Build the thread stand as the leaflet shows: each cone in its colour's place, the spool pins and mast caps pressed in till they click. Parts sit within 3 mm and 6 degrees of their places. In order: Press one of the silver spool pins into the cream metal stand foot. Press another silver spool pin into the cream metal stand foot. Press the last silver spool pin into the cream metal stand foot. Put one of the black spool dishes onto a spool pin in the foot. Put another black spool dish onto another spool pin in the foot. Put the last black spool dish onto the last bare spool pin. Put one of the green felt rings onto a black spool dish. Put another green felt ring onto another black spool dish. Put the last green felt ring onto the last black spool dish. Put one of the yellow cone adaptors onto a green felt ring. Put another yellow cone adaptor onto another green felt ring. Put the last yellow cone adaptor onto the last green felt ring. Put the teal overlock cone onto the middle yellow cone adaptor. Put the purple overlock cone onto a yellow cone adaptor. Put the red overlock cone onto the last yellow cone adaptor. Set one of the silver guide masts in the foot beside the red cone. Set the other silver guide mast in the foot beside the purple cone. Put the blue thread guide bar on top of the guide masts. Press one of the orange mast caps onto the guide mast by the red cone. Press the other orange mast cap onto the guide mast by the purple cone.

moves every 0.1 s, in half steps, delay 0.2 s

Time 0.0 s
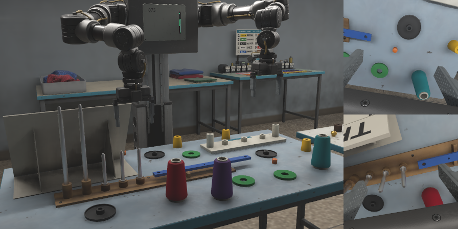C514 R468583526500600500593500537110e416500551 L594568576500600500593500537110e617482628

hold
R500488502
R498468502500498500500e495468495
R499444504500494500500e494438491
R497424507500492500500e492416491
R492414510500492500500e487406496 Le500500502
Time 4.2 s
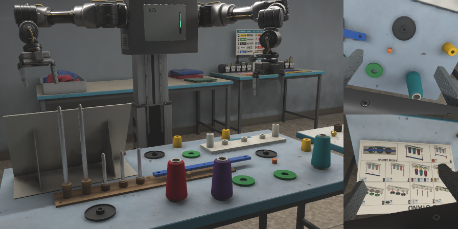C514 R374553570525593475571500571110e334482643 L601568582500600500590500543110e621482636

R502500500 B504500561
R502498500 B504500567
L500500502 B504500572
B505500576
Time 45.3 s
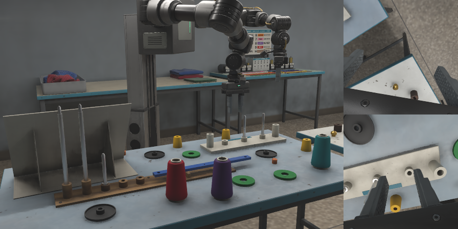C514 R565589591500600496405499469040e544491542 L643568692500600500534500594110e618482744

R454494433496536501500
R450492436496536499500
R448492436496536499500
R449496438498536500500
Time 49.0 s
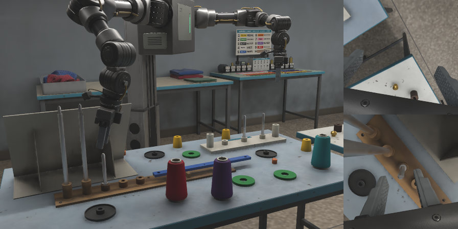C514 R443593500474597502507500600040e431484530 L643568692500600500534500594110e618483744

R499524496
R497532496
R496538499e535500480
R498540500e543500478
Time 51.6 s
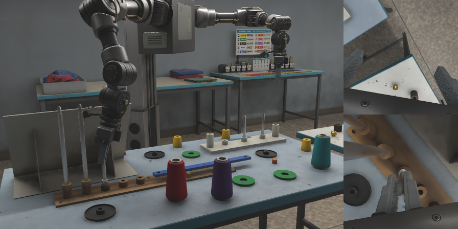C514 R442606499474597502507500600011e443486525 L643568692500600500534500594110e618482744

R504464501
R511454506500498500500
R529444515500494500500
R551442526502492500500
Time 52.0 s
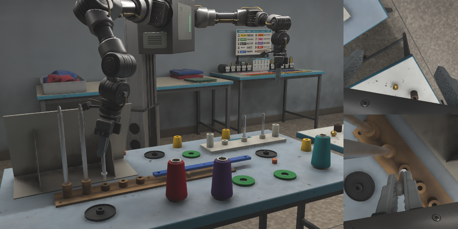C514 R443599499474597501507500600011e436484528 L643568692500600500534500594110e618482744

R573456534502488502500e513484494 Le500500502
R586476540500484502500
R589486547500482502500
R586488550500482500500
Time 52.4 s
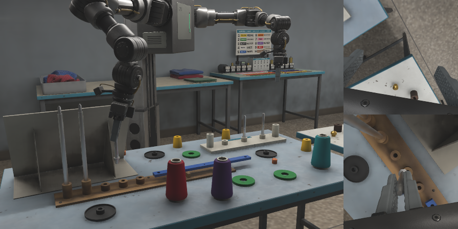C514 R457589506474596499498500600011e437481527 L642568692500600500534500594110e618482744

R575488546502476500500
R568490541502470500500
R566496539500466500500
R566502541500464500500
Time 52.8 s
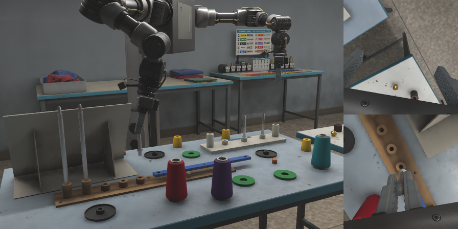C514 R474587516474596495479500598011e445483524 L642568692500600500534500594110e618482744

R564502544502464500500
R564500544502466500500
R562500544500466500500
R563502546500466500500
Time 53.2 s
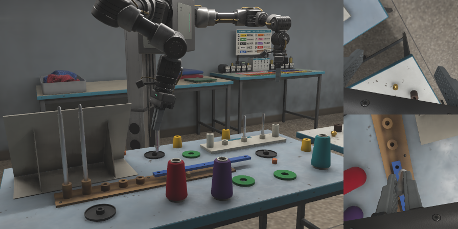C514 R489587525477597488454500589011e457486520 L643568692500600500534500594110e618482744

R562500544500464500500
R562498544502464500500
R565500548502466500500e590508495
R567502547500466500500e605498498
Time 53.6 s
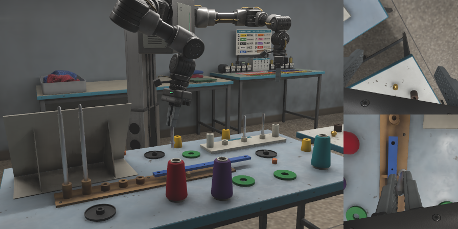C514 R502587535481597483432499574011e473491518 L643568692500600500534500594110e618482744

R567500545500466500500e609492506
R563500548500466500500e610488511
R563500548500464500500e613484519
R563498548500464500500e608488526
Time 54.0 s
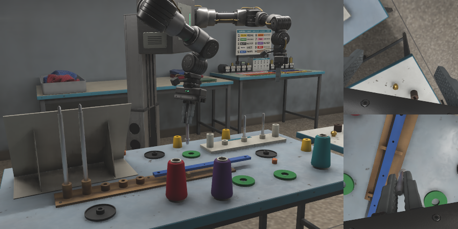C514 R516587545486597478416500554011e496490519 L643568692500600500534500594110e618483744

R557496549500466500500e594496528
R556496551502466500500e589494535
R556500553502464500500e593488543 Le502496500
R552502556500466500500e589496547
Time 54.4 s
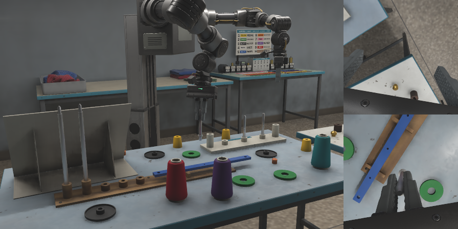C514 R530587556492597476404500530011e518488525 L643568692500600500534500594110e618483744

R556502565500468500500e591504557
R554504578500468500500e602502572
R553500584500470498500e606490585
R548496587500470498500e594494587
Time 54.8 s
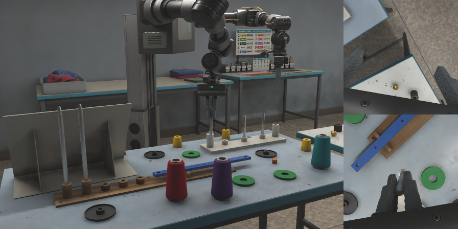C514 R541588570498597474400499505011e539487538 L642568692500600500534500594110e618482744

R540498591502470500500e581498592
R536500593502470500500e579488606
R536502591500470500500e572490609
R538508589500472500500e555504594
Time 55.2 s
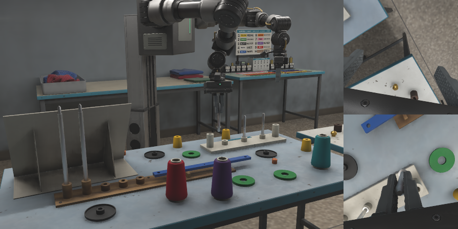C514 R551587589505597475402500482011e559485559 L642568692500600500534500594110e618483744

R533532575500476500500
R525550552500482500500
R514558524
R505552505
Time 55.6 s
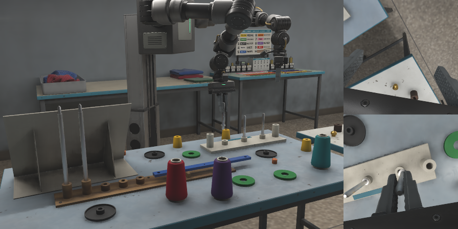C514 R558593605509597475406499465011e567491576 L643568692500600500534500594110e618482744

R500530498
hold
hold
hold
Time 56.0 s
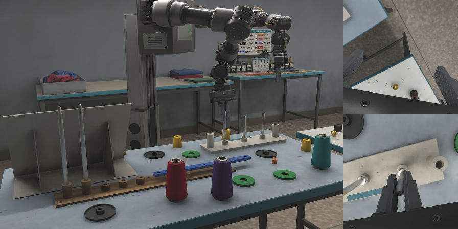C514 R559601606509597476407500464011e567497576 L643568692500600500534500594110e618482744

R500500500
hold
hold
hold
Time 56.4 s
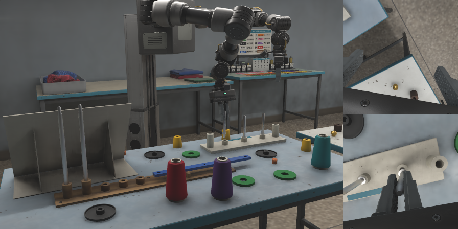C514 R559601606509597476407500464011e567497576 L643568692500600500534500594110e618482744

R500500500
R502504500
R504508497
R504510497
R504510499
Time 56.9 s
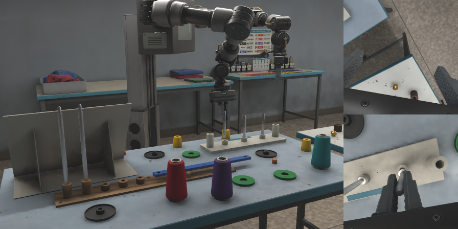C514 R559601606509597476407500464011e566498576 L643568692500600500534500594110e618482744

R502506500
R500504500
R500506500
R500506500
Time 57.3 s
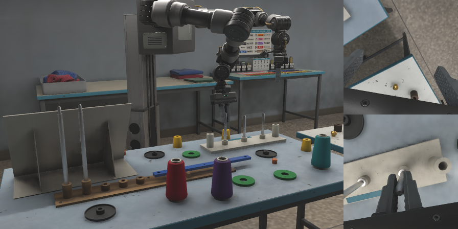C514 R560603605509597476407500464011e566499576 L643568692500600500534500594110e618482744

R500506500
R500506500
R500506502
R500506502
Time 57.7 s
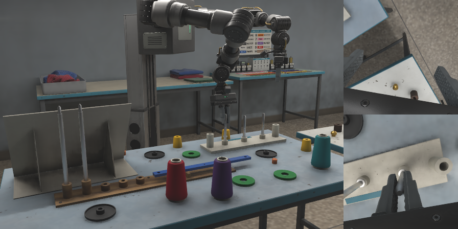C514 R560605606509597476407500464011e566501576 L643568692500600500534500594110e618482744

R500506500
R500508500
R500510500
R500510500
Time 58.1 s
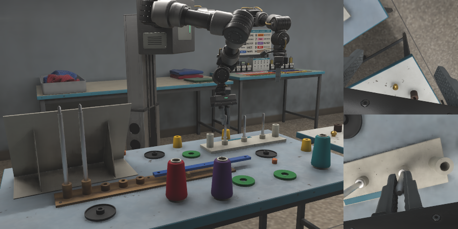C514 R560606606509597476407500464011e566502576 L642568692500600500534500594110e618482744

R500510500
R500510500
R500510500
R500498500
